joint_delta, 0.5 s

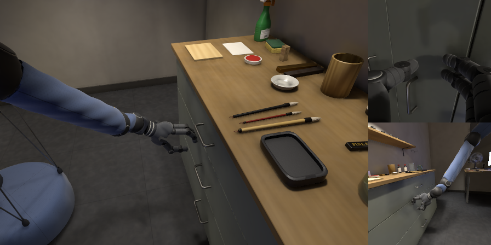R joints 53 30 -112 68 16 -40 100, 921 -218 176, 81 0 -59, 59 0 81, 42, tips 0 -32 177, 15 32 178, -15 32 178. Torso joints 794. Camera 738 -970 890, 17 77 -61, 97 -23 -2

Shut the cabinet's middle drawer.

R517559454650568416456519t500490500i500509500m500509500 T499
